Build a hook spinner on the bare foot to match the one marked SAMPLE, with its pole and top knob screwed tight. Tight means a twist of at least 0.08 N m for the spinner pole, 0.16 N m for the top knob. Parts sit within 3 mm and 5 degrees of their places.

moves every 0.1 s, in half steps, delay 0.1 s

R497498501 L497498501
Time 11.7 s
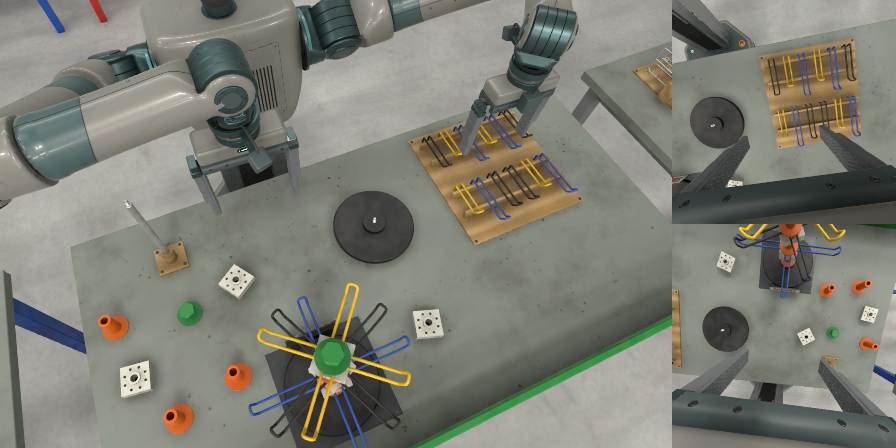C562 R468660350500600500407500464128e388607326 L587680398500600500593500536128e605632478

R497494501 L496494502
R497484501e503488499 L496484502e499484497
R496470502e501472498 L497468501e499468497
R496452502e501456498 L497450501e499452497
R496440502e503448499 L496438502e501444496
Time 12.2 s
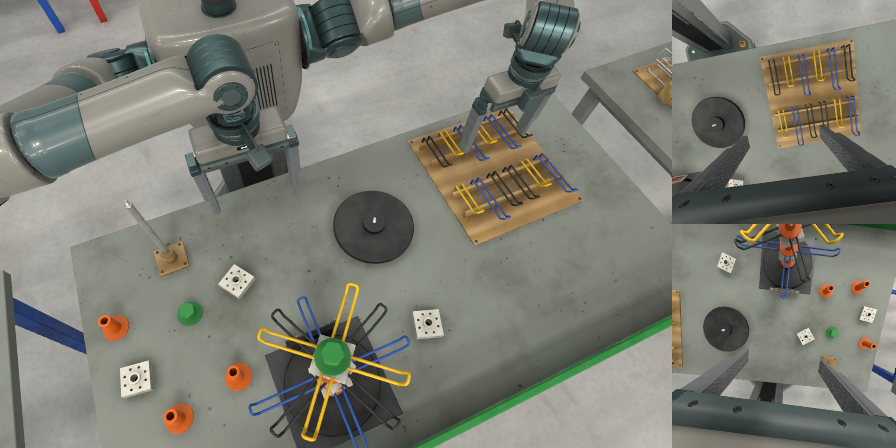C562 R468657350500600500407500464128e388603326 L587677398500600500593500536128e605628478

R497434501e503444499 L498434503e499440497
R499436502e503444499 L499436502e499440497
R499442502e503446499 L499440502e499442497
R498446503e503448499 L497444501e501446496
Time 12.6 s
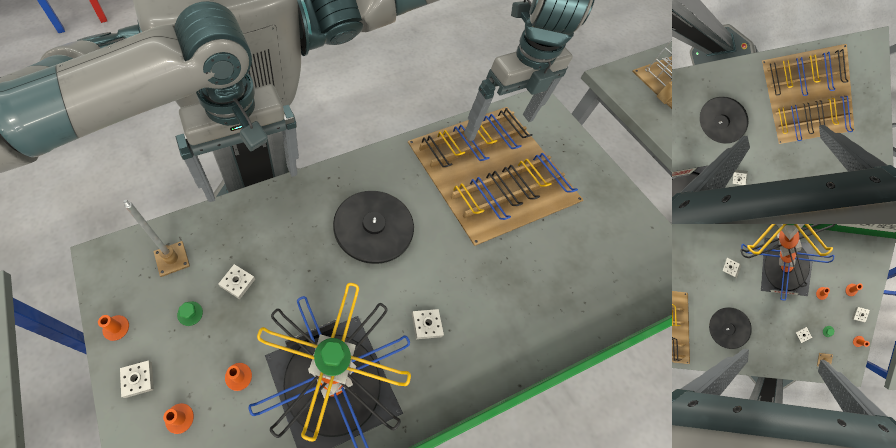C562 R469646350500600500407500464128e388593326 L587666398500600500593500536128e605618478

R496446502e501450498 L497444501e501446496
R496446502e501450498 L497444501e501446496
R496446502e501450498 L497446501e499446497
R497448501e501452498 L496448502e499446497
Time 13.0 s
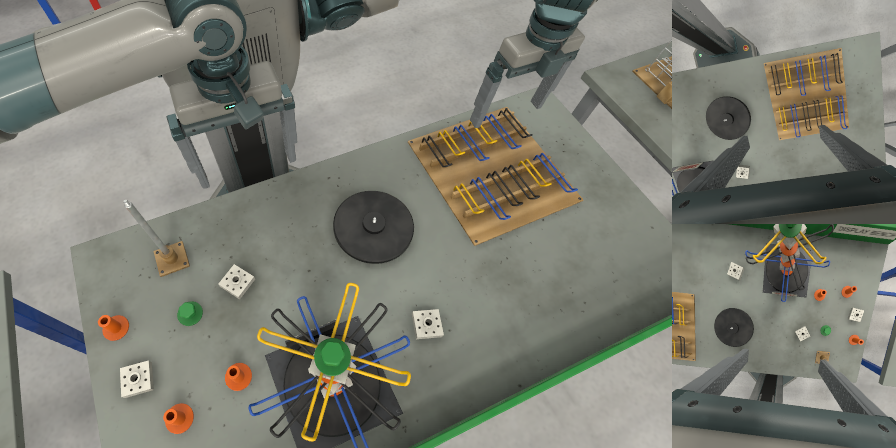C562 R469637350500600500407500464128e388584326 L587657398500600500593500536128e605609478

R497450501e501452498 L496448502e499448497
R497456501e502456497 L496454502e501450498
R496468502e501464496 L497468501e501460498
hold
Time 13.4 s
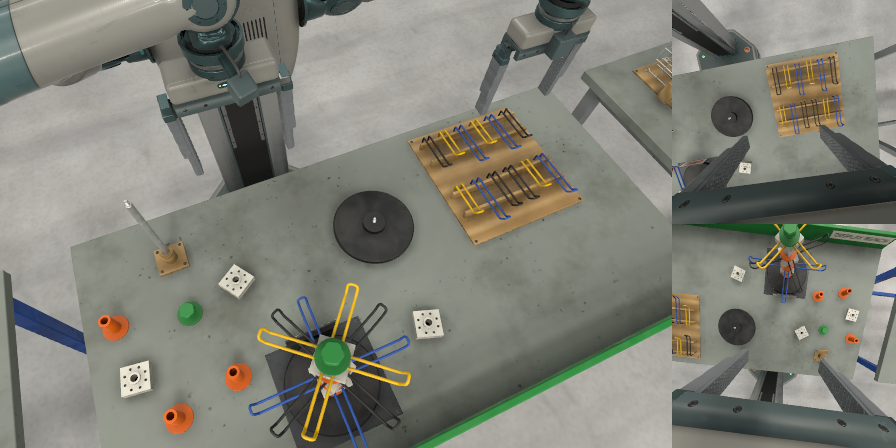C562 R469629350500600500407500464128e388576326 L587649398500600500593500536128e605600478

hold
hold
hold
hold
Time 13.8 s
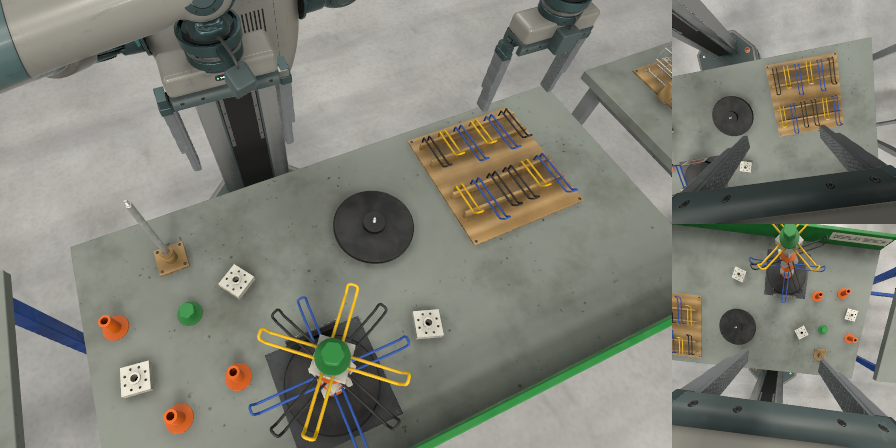C562 R469628350500600500407500464128e388575326 L587648398500600500593500536128e605599478

hold
L496496502 B496505501
B489514502
B481525503
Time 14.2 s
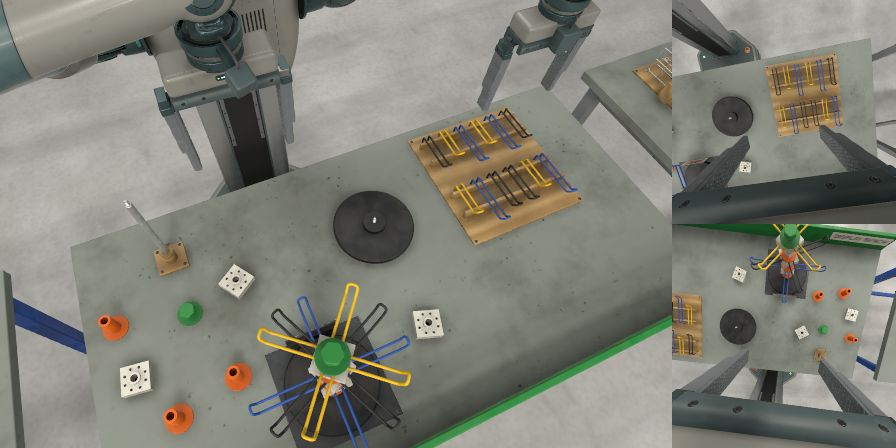C562 R470628351500600501407500464128e390575328 L588648400500600501593500536128e607600482

B473534505
B467541507
B464545507
B463546507
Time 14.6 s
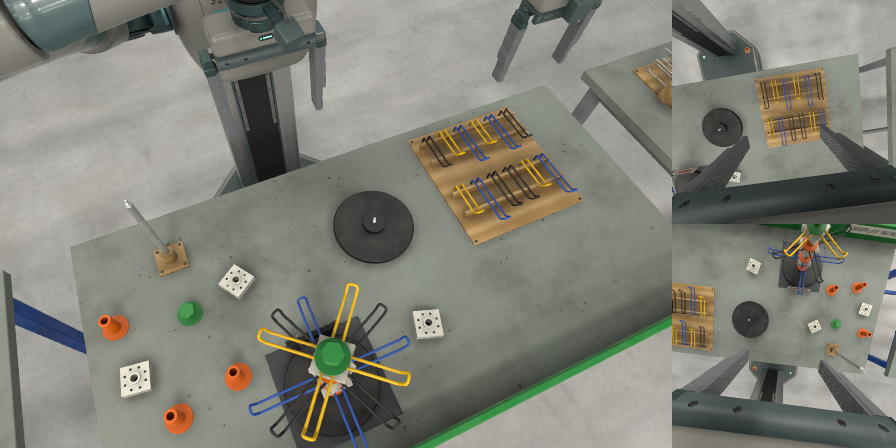C562 R484627373500600500407500462128e404574347 L601648423500600500593500538128e618600504

B465544507
B470538506
B476530505
B484521503
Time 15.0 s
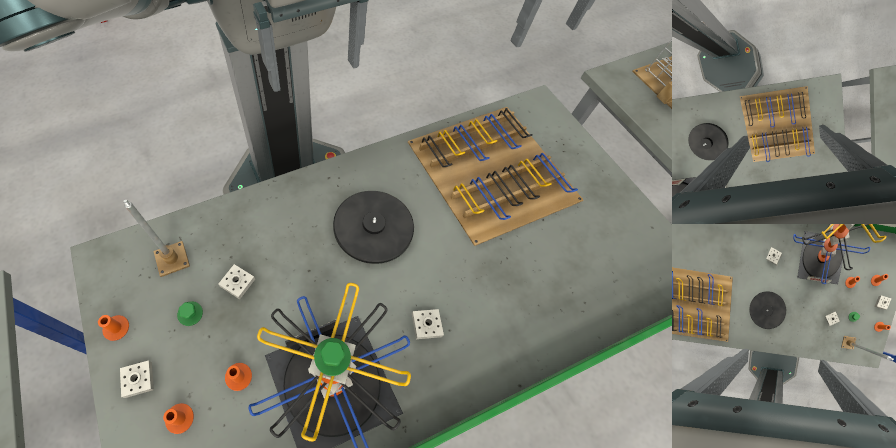C562 R497627393500600500408499461128e417575364 L613648445500600500592500540128e628599525

B493510501
hold
hold
hold
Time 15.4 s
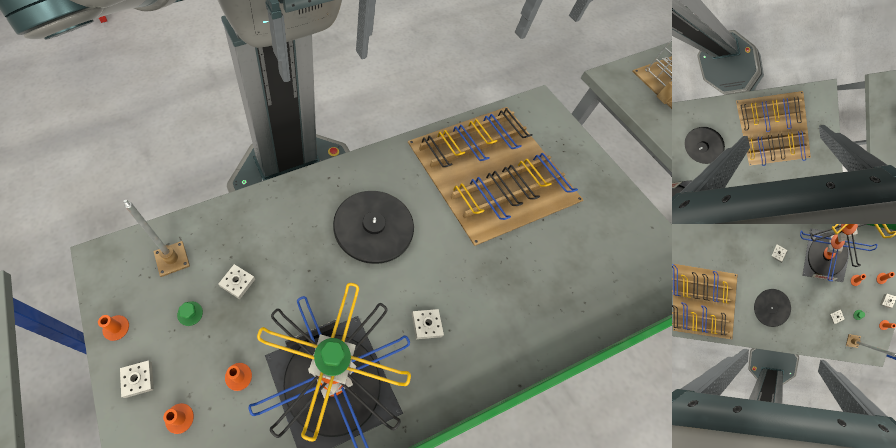C562 R497628394500600500408500461128e418575367 L614648446500600500592500540128e629599528

hold
hold
hold
hold
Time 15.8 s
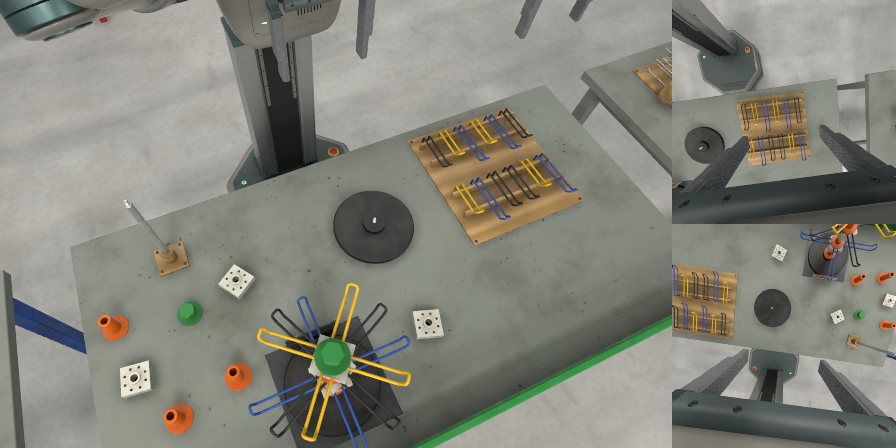C562 R498627395500600500408500460128e419574367 L614648448500600500592500540128e629600529

hold
hold
hold
hold
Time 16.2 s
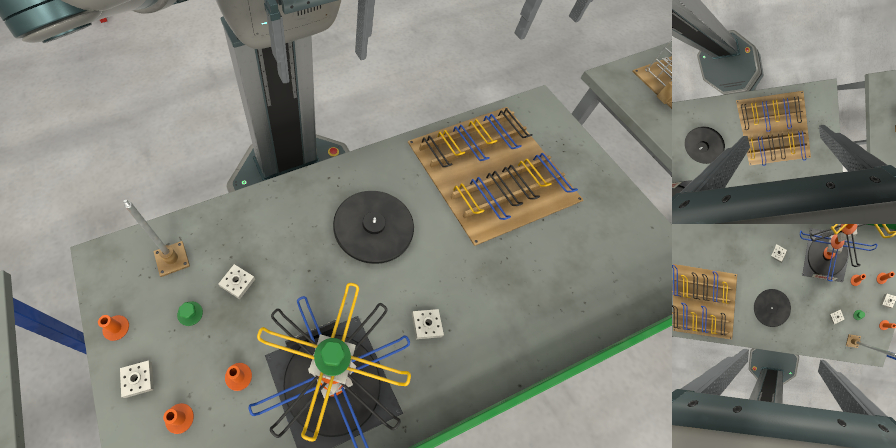C562 R498628394500600500408500461128e419575367 L614648447500600500592500540128e629599529

hold
L497498500
L496500495498500499500
L497502490496498499500
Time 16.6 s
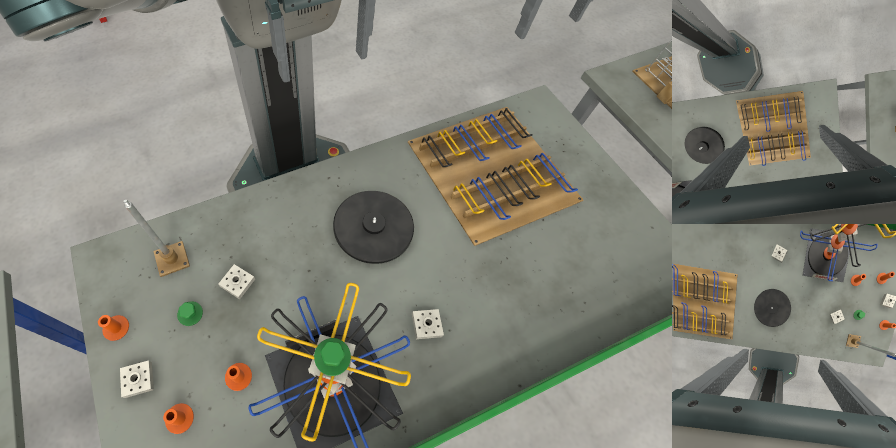C562 R498628395500600500408500460128e419575367 L614648447500600500592500540128e629599529

L497504483493496500500
L499506477490494500500
L502510470487494498500
L502512462484494498500
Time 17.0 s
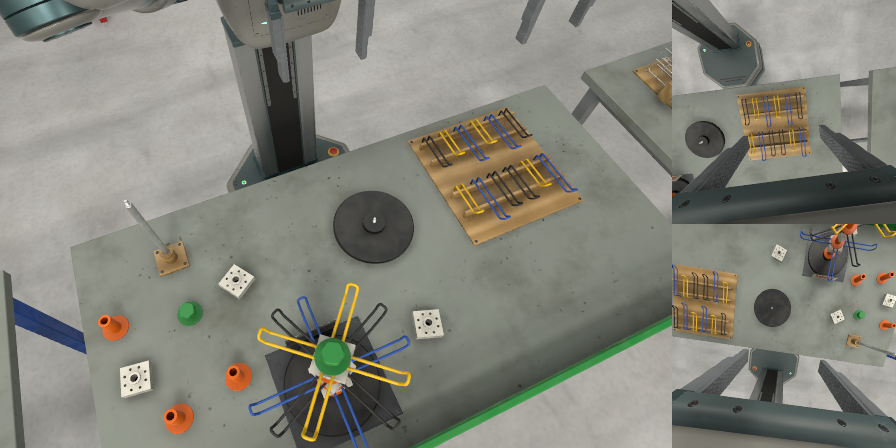C562 R498628395500600500408500461128e419575367 L615649443500600495591502542128e629600528

L501514454481492499500
L501514447477490498500
L503514441474490499500
L504514436471490499500
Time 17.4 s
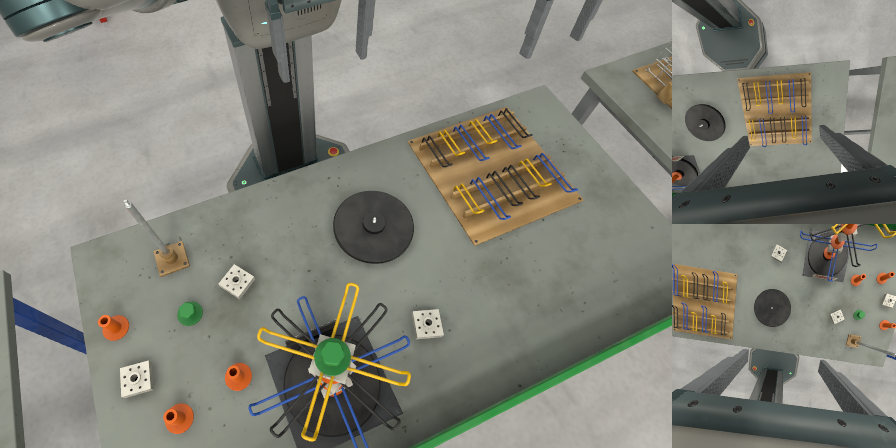C562 R498628395500600500408500460128e419575367 L615652434502598483588507546128e630602528

L505514432468488499500
L505512427466488500500
L506510423463488500500
L507508419460488501500
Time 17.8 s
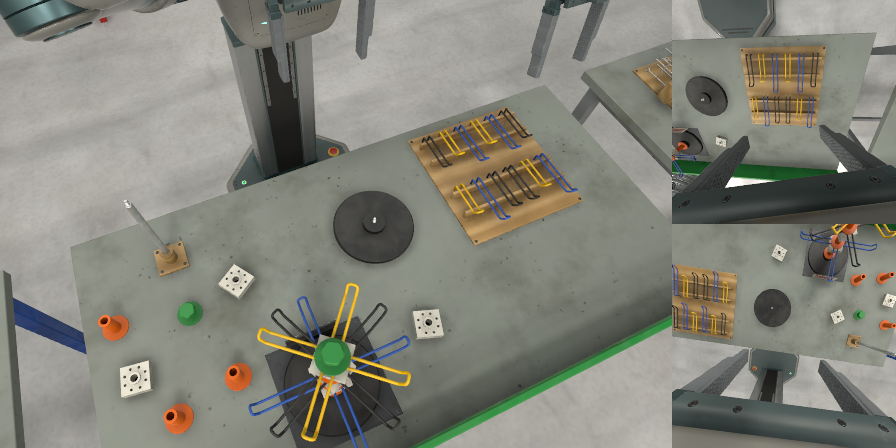C562 R498628395500600500408500460128e419575367 L617655421504593464585516550128e631605528

L505504417459488502500
L505500417456488503500e506538505
L504496419452490505500
L502490422451492507500
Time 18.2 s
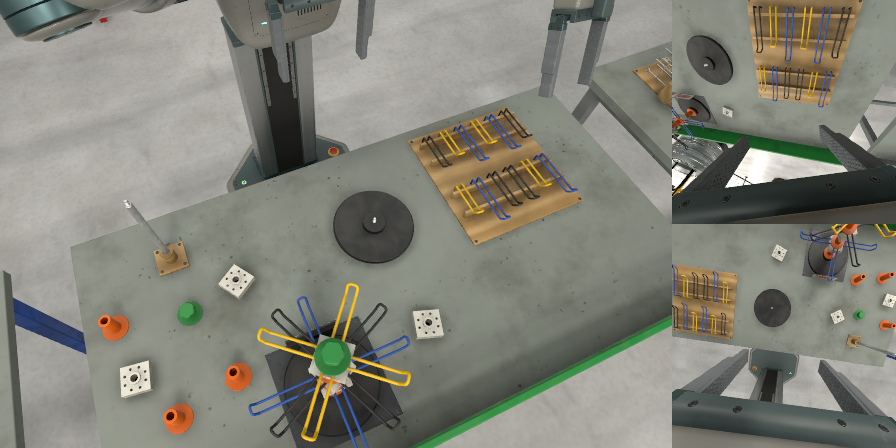C562 R498628395500600500408500461128e419575367 L618656407505582443581530551128e632611528

L498484427451494507500
L492478433450498508500
L486472441449500510500
L479468448449504510500
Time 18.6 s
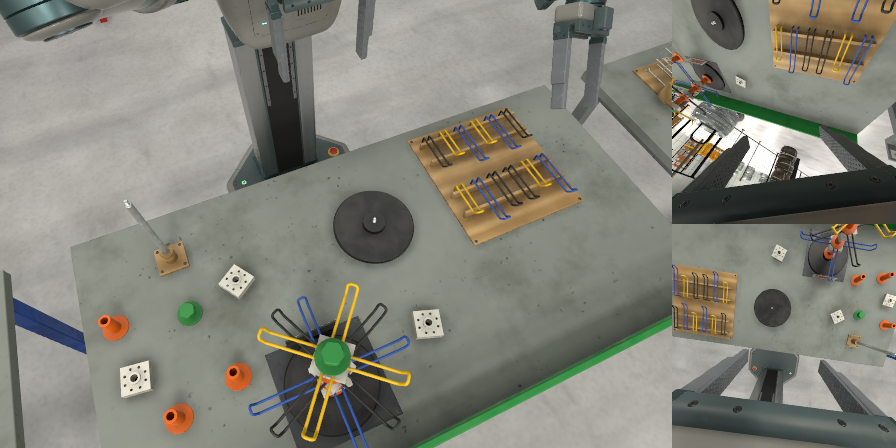C562 R498628395500600500408500460128e419575367 L618653394504562422578547541128e632616531

L469464458447508511500
L459460471447512511500
L450456484449518513500
L438454497452524512500
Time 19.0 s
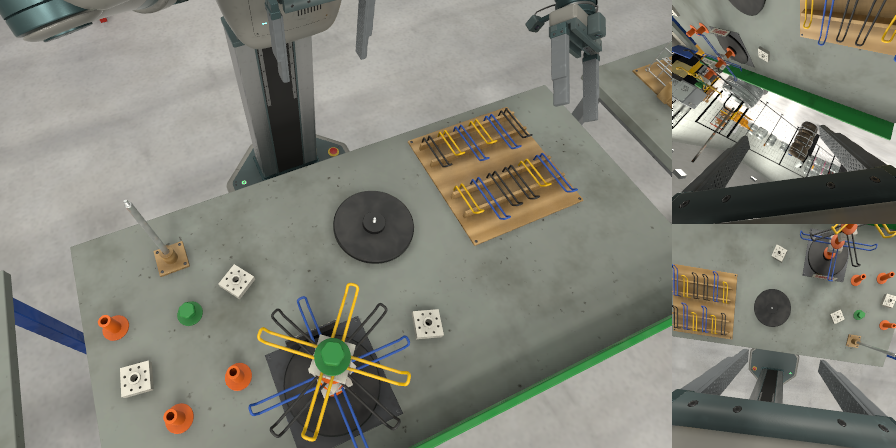C562 R498628395500600500408500460128e419575367 L612647388495536407576562520128e631622535

L430454511454528509500
L420452526455534505500
L409452541457540498500
L399454551457546489500
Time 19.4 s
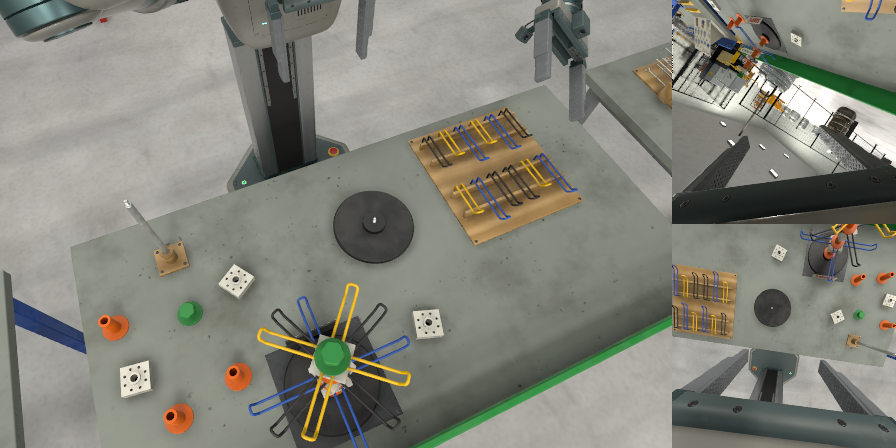C562 R498628395500600500408500460128e419575367 L600639391476510403574566488128e630627540

L391458559457550474500
L386470563458552460500
L386482563459554448500
L391496559458554438500
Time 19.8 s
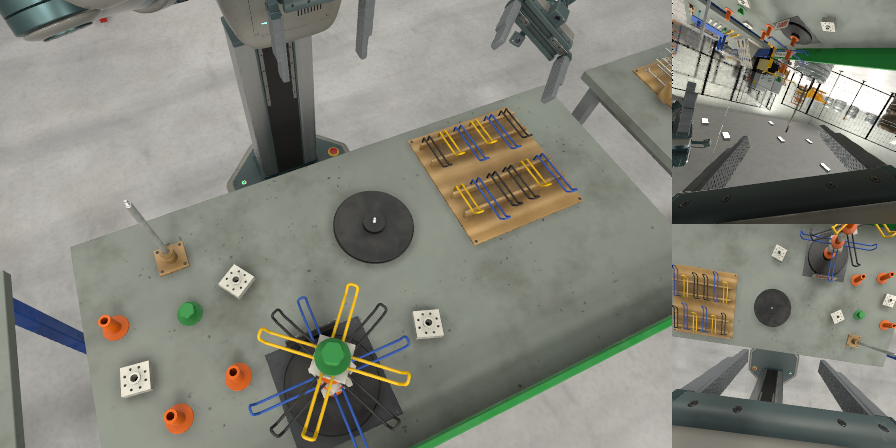C562 R498628395500600500408500460128e419575367 L581634401448494415576542451128e629628543

Re504502498 L398510557459554431500e509494470
L406528556458552425500
L412544557456556421500
L422560560455558419500
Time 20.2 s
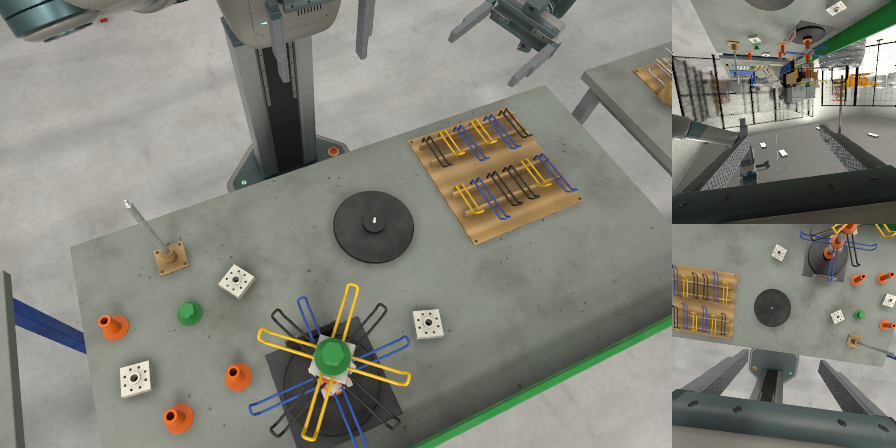C562 R498628395500600500408500461128e419575367 L565637411424503436564496424128e631627538

L444570554459556424500
L461580551465554426500
L479590546468552428500
L496592544473552429500e512496452
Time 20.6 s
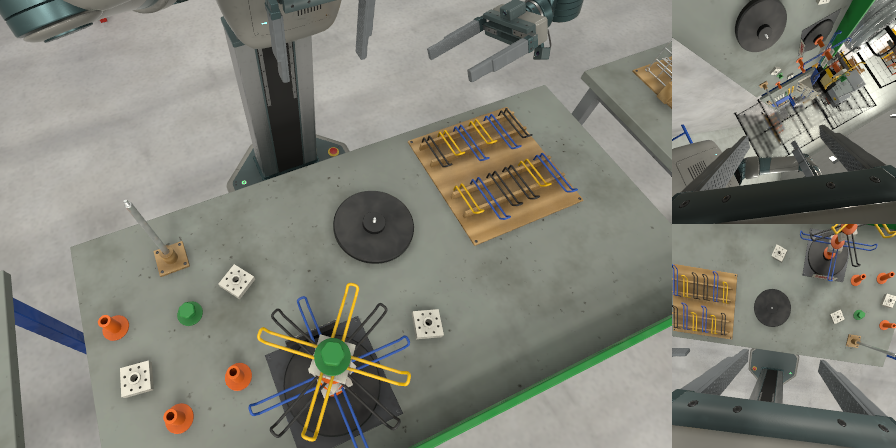C562 R498628395500600500408500460128e419575367 L557651420413528460525455414128e633626531

L515594538474550430500e509498453
L531592532477548432500e508500454
L546588525481546434500
L558582519484542437500
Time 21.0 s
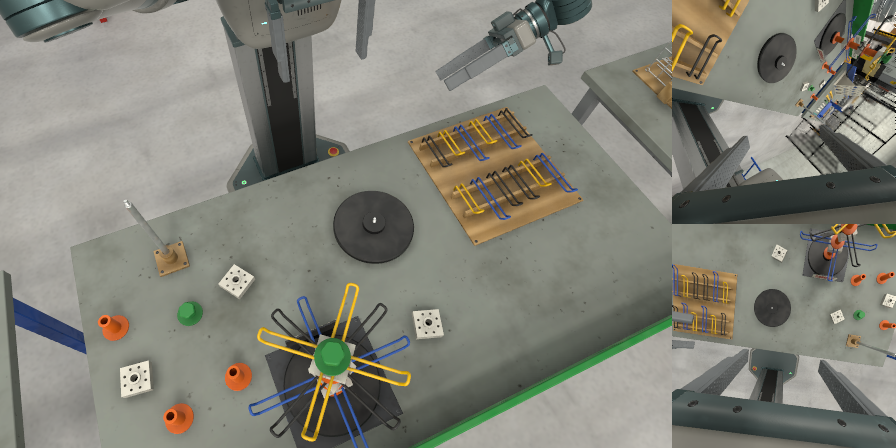C562 R498628395500600500408500460128e419575367 L562667426422558478479442421128e634626524

L567574513487540439500
L573566508490538441500
Re501502498 L576556503494536444500e504498456
L579548500494532447500e503502458
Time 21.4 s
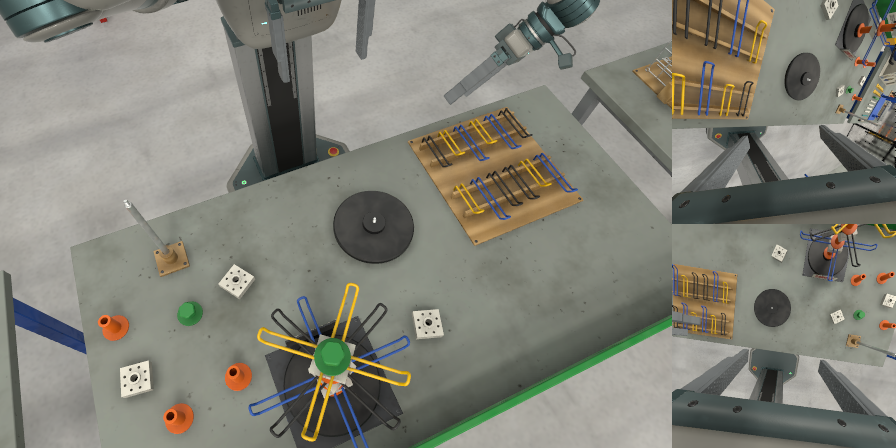C562 R498628395500600500408500460128e419575367 L574680427443581490443451435128e635624517

L580540498496528450500
L578532494497526453500
L576522493500524456500
L571516490500522458500
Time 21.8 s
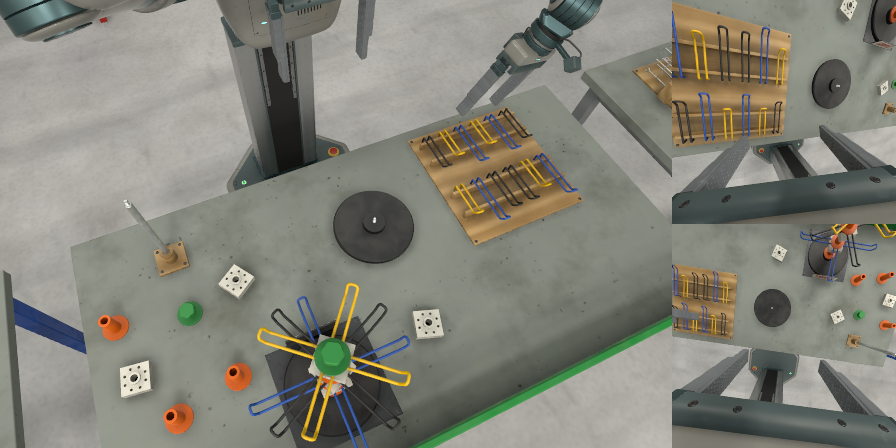C562 R498628395500600500408500460128e419574367 L589686427466594496421469447128e635624511

L566510491500518463500e501504468
L560506489500516466500
L553502491501512471500
L547500492501512474500
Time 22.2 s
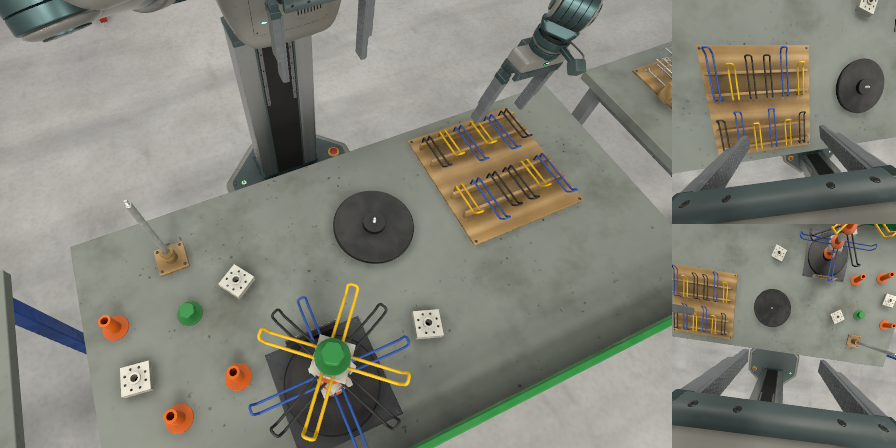C562 R498628395500600500408500461128e419574367 L600688425486599498411487455128e635624507

L539498494501510478500
L532496493501508481500
L525496496501504486500
L517496497501502488500
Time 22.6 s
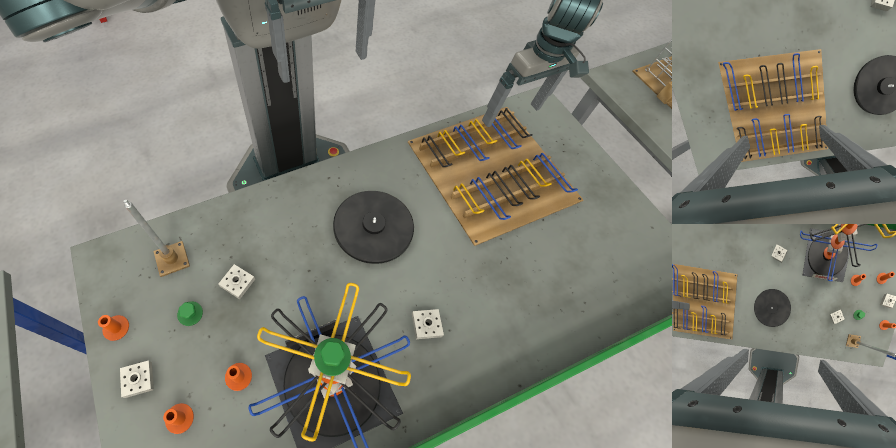C562 R498628395500600500408500460128e419574367 L606688423497600500408497460128e635624504

hold
hold
hold
L497496500500502500500
hold
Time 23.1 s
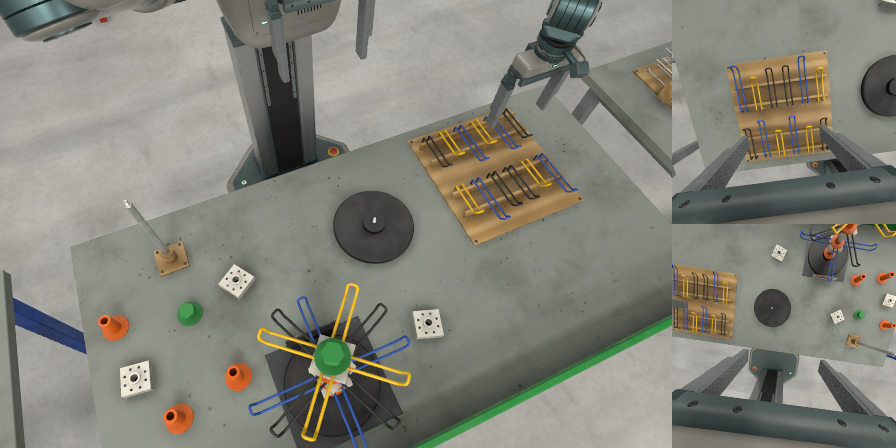C562 R498628395500600500408500460128e419574367 L608688423500600500408500460128e635624504

R493500500500500500496 L498500499500500500494
R477508494 L494512491
R456516483500500500490 L491530479500500500473
R422530468 L482556460
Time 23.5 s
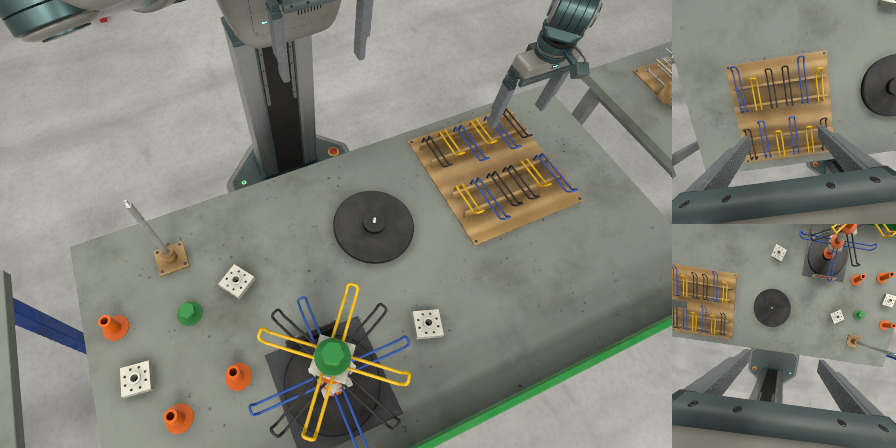C562 R496628394500600500408500460114e416576366 L608689422500600500408500461108e635624502

R394542456500500500489e392550486 L478578442500500500477
R377550449e371558491 L471596430
R371554447500500500490e365564499 L472602426498500499478
R370554448e364568508 L474604427
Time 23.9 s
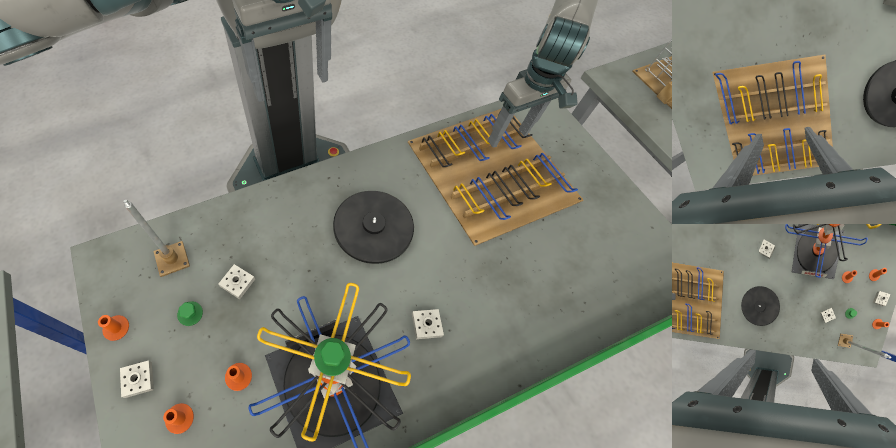C562 R479636386500600500408500460093e395585364 L604703412500600501408500461062e633630489

R370554448500500500489e364570518 L476598431498500499484
R368554447 L476586441
R368554447499500502490 L479570450
R368556447 L486550465
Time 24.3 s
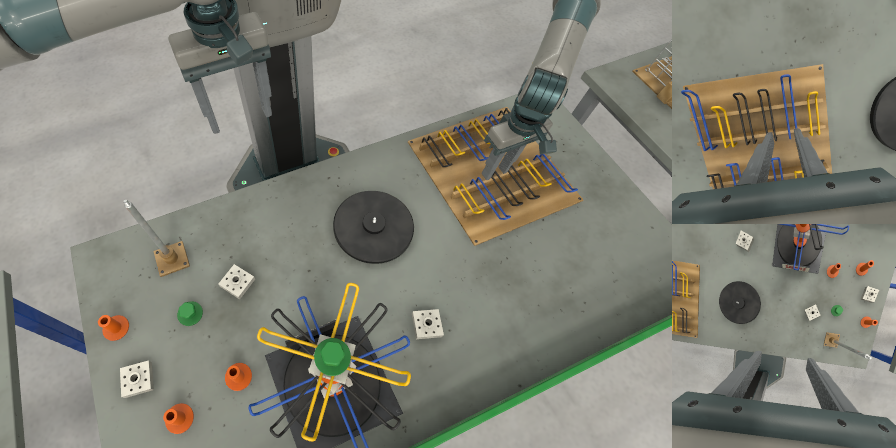C562 R456646376501600500408501460072e370598369 L600720400500600501408500461038e630638477

R370554448499500502489e379568556 L492532477
R370554448e386566563
R370552448499502502490e394562569 L498504496
R371552447e404558572
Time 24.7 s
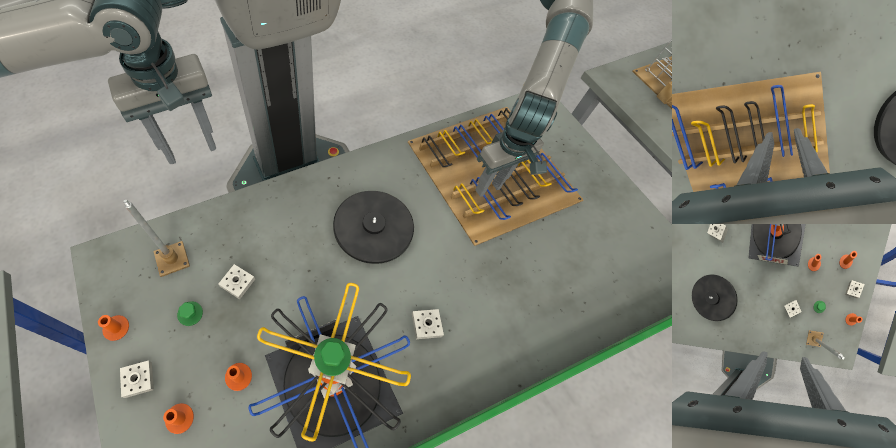C562 R434656367501600500408501460051e349610379 L599726396500600501408500461038e629640474

R374552449499500502491e417552571
R389546455e432542564
R406538462
R434526472
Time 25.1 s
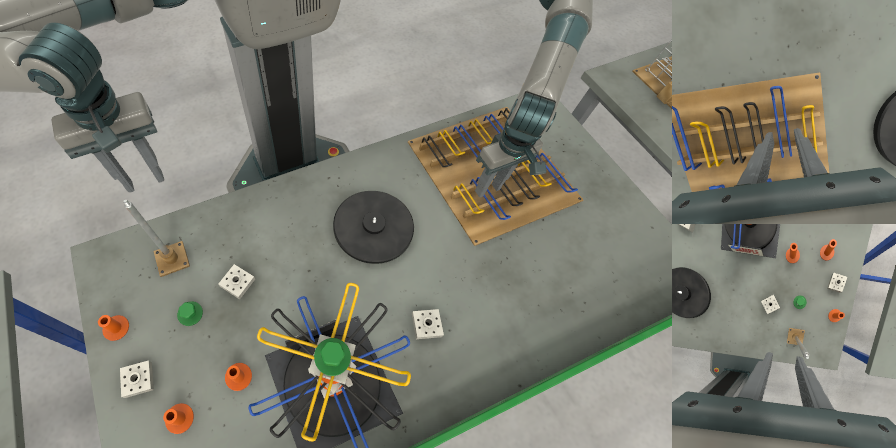C562 R413664358501600501408501460042e336618392 L599726396500600500408500461038e629640474

R458516482
R479508492
hold
hold
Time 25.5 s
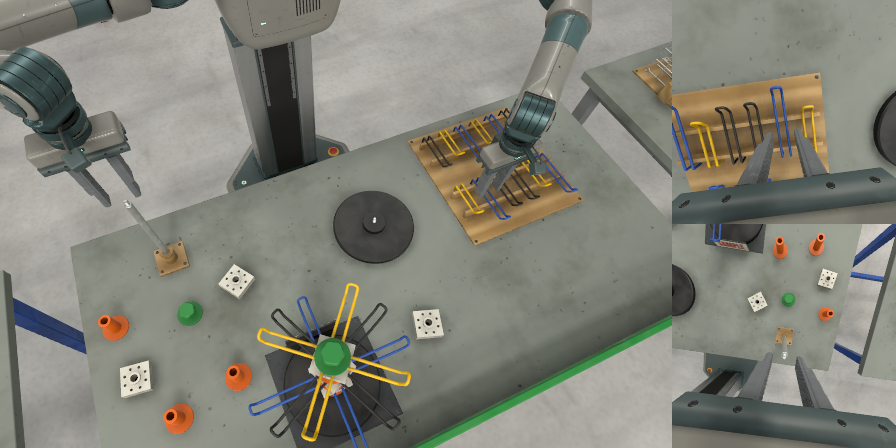C562 R406668354500600500408500460042e333620395 L599726396500600500408500461038e629640474

R500498503
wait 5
R500496503 L499498504
R502496504
hold
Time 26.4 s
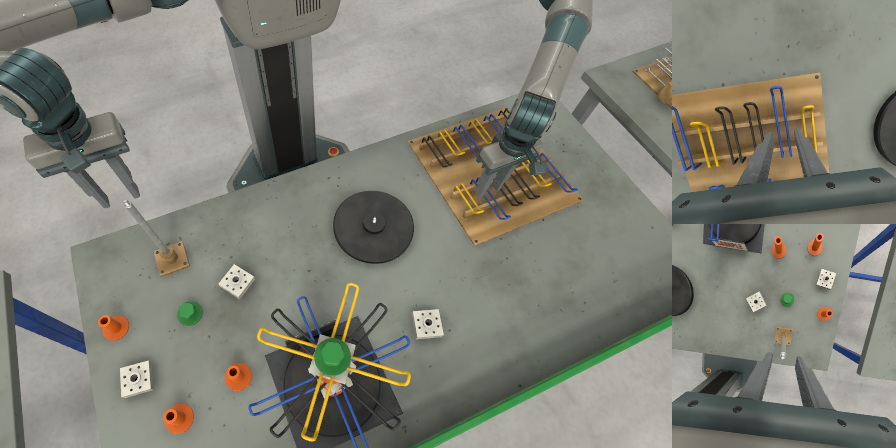C562 R405668354500600500408500460042e333620395 L599726396500600500408500461038e629640474

L500498503
hold
hold
R500504503
R500514503
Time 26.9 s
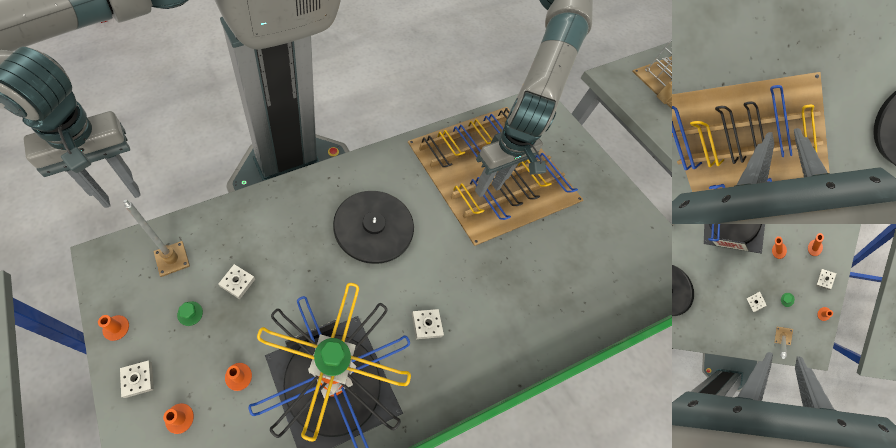C562 R406668354500600500408500460042e333620395 L599726396500600500408500461038e629640474

R500530503
R500544503
R502554501
R502556501
